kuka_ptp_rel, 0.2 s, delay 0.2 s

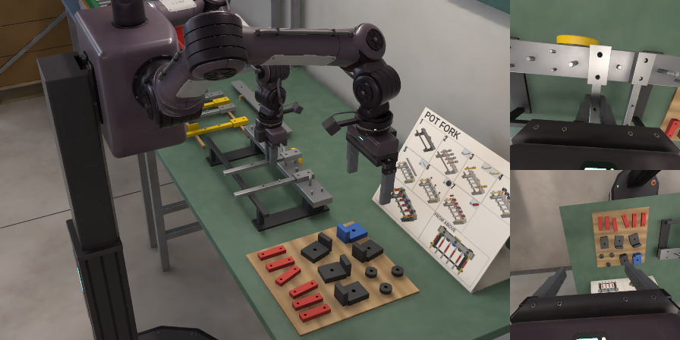R joints 1 131 -8 107 -71 37 110, 384 -476 365, 0 0 -100, 0 100 0, 110. L joints 89 22 -112 101 -68 -5 -11, 418 62 97, 0 0 -100, 2 -100 0, 15. Torso joints 859. Base. Camera -221 -1352 1084, 32 77 -55, 92 -40 -3

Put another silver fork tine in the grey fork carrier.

R: PTP_REL {A1 -0.05, A2 0.02, A3 0.08, A4 0.01, A5 -0.01, A6 0.01, A7 0.05}
L: PTP_REL {A1 0.00, A2 0.05, A3 0.00, A4 -0.01, A5 0.02, A6 0.01, A7 -0.05}
L: GRIP(0.5)
